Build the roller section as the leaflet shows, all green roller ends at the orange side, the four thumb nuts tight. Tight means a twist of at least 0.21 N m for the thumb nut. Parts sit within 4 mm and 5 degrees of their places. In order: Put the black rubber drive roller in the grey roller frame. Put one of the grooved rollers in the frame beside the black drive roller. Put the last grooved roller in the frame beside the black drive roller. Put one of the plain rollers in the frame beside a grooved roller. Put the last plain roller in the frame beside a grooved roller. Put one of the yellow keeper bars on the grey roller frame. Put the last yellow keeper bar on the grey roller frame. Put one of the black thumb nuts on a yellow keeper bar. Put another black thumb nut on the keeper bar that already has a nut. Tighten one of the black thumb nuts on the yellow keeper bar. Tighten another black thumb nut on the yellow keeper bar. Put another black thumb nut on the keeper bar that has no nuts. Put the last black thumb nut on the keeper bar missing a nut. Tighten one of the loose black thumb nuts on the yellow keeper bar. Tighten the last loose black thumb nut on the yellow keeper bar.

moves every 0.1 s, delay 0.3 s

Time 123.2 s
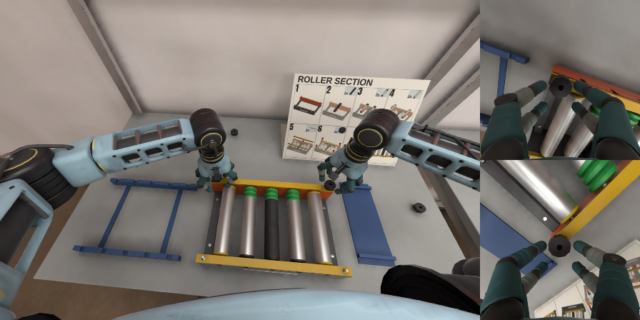C554 R571627326500600500421500562038t518473631i519527631m481527631r481473631e621561269 L484626325500600500590500544038t519527631i519473631m481473631r481527631e415570293

R487499497501422500500e497501507 L503500510500423500500
R488499494500422500500 L500499511500423500500
R489499491500422500500 L498500511501423500500
R491499489500422500500 L495499510501424500500
R493499488501422500500 L492500508500424500500
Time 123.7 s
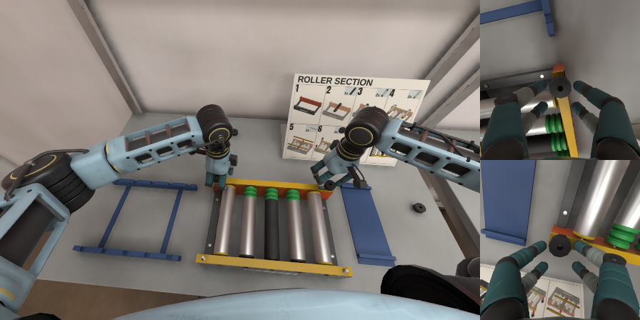C554 R566627326500600500408500461038t518473631i519527631m481527631r481473631e619562272 L486627329500600500507500600038t519527631i519473631m481473631r481527631e419575293

R496499487501421500500 L490499507500424500500
R498499486501421499500 L489500505500423500500
R501499487500422499500 L488500503500423500500
R502500488500426499500 L488500501501427500500
R502499491500445500500 L491499500501446500500
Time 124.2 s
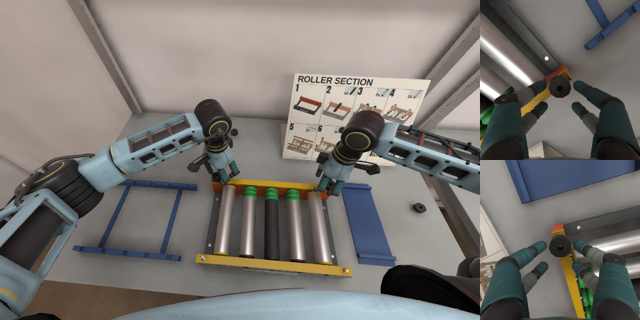C554 R563627323500600500489500401038t518473631i519527631m481527631r481473631e620561271 L484626333500600500418500557038t519527631i519473631m481473631r481527631e420579291

L494500500
L497500499500487500500
R500499498500496500500
hold
hold
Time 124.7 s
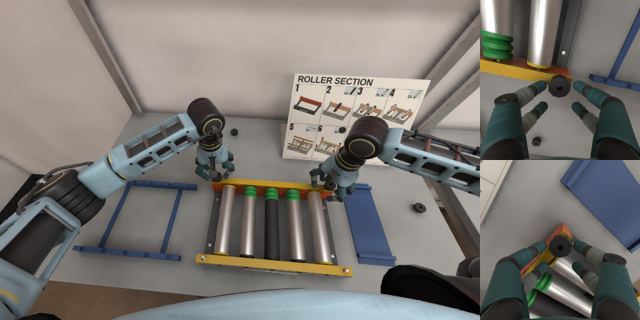C554 R564627319500600500563501422038t518473631i519527631m481527631r481473631e621560269 L481626334500600500402500483038t519527631i519473631m481473631r481527631e420582289

R499500499500502500500t500506500i500494500m500494500r500506500 L500499499500502500500t500494500i500507500m500506500r500494500
R499500500500504500500t500503499i500496499m500497499r500504499 L500499499500504500500t500497500i500504499m500503500r500497500
R499500500500505500500t500510497i500484496m500485496r500516496 L500499499500505500500t500490497i500516495m500515496r500485496
R499499500500506500500t500505500i500495500m500495500r500505500 L500499499500506500500t500495500i500506500m500505500r500495500
R498499500500507500500t500499501i500501501r500503501 L500499499500507500500i500499501r500496501
